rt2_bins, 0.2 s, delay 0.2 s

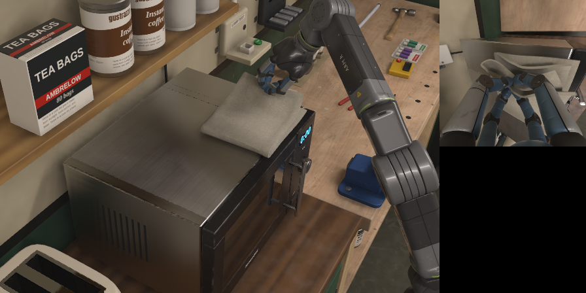R 277 -475 360, 36 -35 -86, 5 93 -36, 5, tips 0 -11 145, 13 -2 146, -3 10 144, -10 1 144. Camera 702 626 1093, -21 -76 -62, -97 25 3

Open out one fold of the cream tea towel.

0 128 128 128 128 128 128 255 128 128 128 128 128 128 128 128 128 128 128 128
